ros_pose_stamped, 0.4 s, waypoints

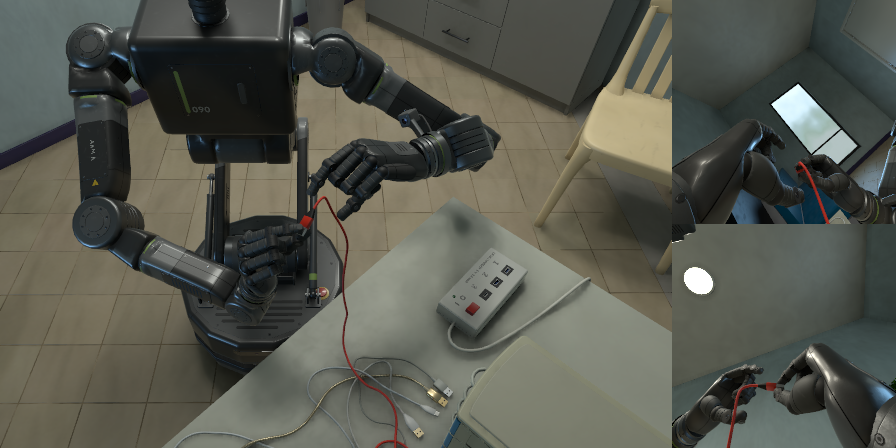R 482 175 276, 1 80 59, 28 -57 77, 0, tips 16 39 124, 17 55 125, 7 44 67, -10 42 60, -22 41 54. L 450 220 312, 42 -72 -55, -20 52 -83, 44, tips 15 -4 126, 15 -82 126, 6 -44 74, -10 -40 66, -22 -40 59. Camera 942 224 826, -65 1 -76, 1 100 0
right_pose: {position: {x: 0.4816, y: 0.1754, z: 0.2759}, orientation: {x: -0.068, y: -0.445, z: -0.884, w: 0.127}}
right_gripper: {position: 0.0000}
right_thumb: {thumb_x: 0.0156, thumb_y: 0.0390, thumb_z: 0.1242}
right_index: {index_x: 0.0167, index_y: 0.0549, index_z: 0.1253}
right_middle: {middle_x: 0.0067, middle_y: 0.0442, middle_z: 0.0668}
right_ring: {ring_x: -0.0103, ring_y: 0.0415, ring_z: 0.0597}
right_little: {little_x: -0.0219, little_y: 0.0408, little_z: 0.0541}
left_pose: {position: {x: 0.4499, y: 0.2200, z: 0.3120}, orientation: {x: -0.191, y: 0.861, z: -0.448, w: 0.147}}
left_gripper: {position: 0.0438}
left_thumb: {thumb_x: 0.0151, thumb_y: -0.0042, thumb_z: 0.1255}
left_index: {index_x: 0.0152, index_y: -0.0824, index_z: 0.1256}
left_middle: {middle_x: 0.0064, middle_y: -0.0436, middle_z: 0.0742}
left_ring: {ring_x: -0.0099, ring_y: -0.0401, ring_z: 0.0658}
left_little: {little_x: -0.0217, little_y: -0.0396, little_z: 0.0594}

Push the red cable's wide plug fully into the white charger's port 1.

right_pose: {position: {x: 0.4818, y: 0.1756, z: 0.2760}, orientation: {x: -0.067, y: -0.445, z: -0.884, w: 0.126}}
right_thumb: {thumb_x: 0.0170, thumb_y: 0.0437, thumb_z: 0.1229}
right_index: {index_x: 0.0172, index_y: 0.0507, index_z: 0.1240}
right_middle: {middle_x: 0.0066, middle_y: 0.0441, middle_z: 0.0666}
right_ring: {ring_x: -0.0104, ring_y: 0.0417, ring_z: 0.0595}
right_little: {little_x: -0.0215, little_y: 0.0408, little_z: 0.0543}
left_pose: {position: {x: 0.4545, y: 0.2093, z: 0.3026}, orientation: {x: -0.181, y: 0.854, z: -0.456, w: 0.175}}
left_gripper: {position: 0.0271}
left_thumb: {thumb_x: 0.0150, thumb_y: -0.0162, thumb_z: 0.1245}
left_index: {index_x: 0.0152, index_y: -0.0703, index_z: 0.1256}
left_middle: {middle_x: 0.0064, middle_y: -0.0436, middle_z: 0.0743}
left_ring: {ring_x: -0.0100, ring_y: -0.0401, ring_z: 0.0654}
left_little: {little_x: -0.0216, little_y: -0.0396, little_z: 0.0594}
